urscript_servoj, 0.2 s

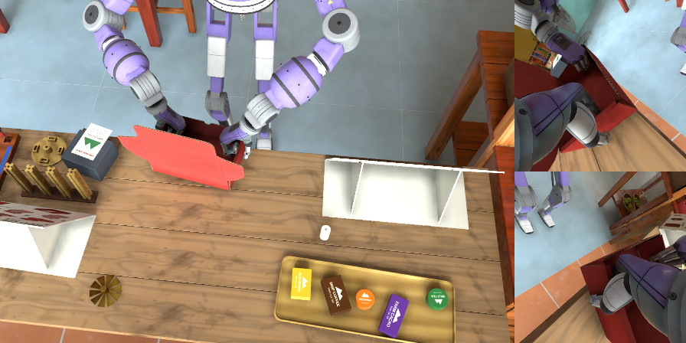R joints 60 41 -52 96 58 -70 -71, 496 -171 801, 40 -29 -87, -19 90 -39, 0, tips 21 34 123, 17 52 123, 7 45 63, -10 43 55. L joints 101 31 -105 80 100 -39 -64, 542 60 829, 29 11 -95, 14 98 16, 19, tips 15 -22 124, 15 -70 125, 6 -44 70, -10 -40 63. Torso joints 454. Base. Camera 1315 214 2142, -48 -6 -88, -10 100 -2
servoj([1.0415, 0.7127, -0.9105, 1.6798, 1.0171, -1.2139, -1.2439]) # right
rq_move(255) # right
set_thumb([0.021, 0.034, 0.123]) # right
set_index([0.017, 0.052, 0.123]) # right
set_middle([0.007, 0.045, 0.063]) # right
set_ring([-0.010, 0.043, 0.055]) # right
servoj([1.7580, 0.5343, -1.8393, 1.3936, 1.7472, -0.6785, -1.1096]) # left
rq_move(204) # left
set_thumb([0.015, -0.022, 0.124]) # left
set_index([0.015, -0.070, 0.125]) # left
set_middle([0.006, -0.044, 0.070]) # left
set_ring([-0.010, -0.040, 0.063]) # left
set_torso([0.454])
set_base([0.000, 0.000, 0.0000])

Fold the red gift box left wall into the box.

servoj([1.0384, 0.7076, -0.9184, 1.6605, 1.0127, -1.2120, -1.2527]) # right
set_thumb([0.020, 0.067, 0.107]) # right
set_index([0.023, 0.023, 0.106]) # right
set_ring([-0.010, 0.043, 0.056]) # right
servoj([1.7555, 0.5355, -1.8416, 1.3883, 1.7470, -0.6819, -1.1138]) # left
rq_move(252) # left
set_thumb([0.015, -0.026, 0.123]) # left
set_index([0.016, -0.060, 0.124]) # left
set_middle([0.006, -0.043, 0.072]) # left
set_base([0.000, 0.000, 0.0001])
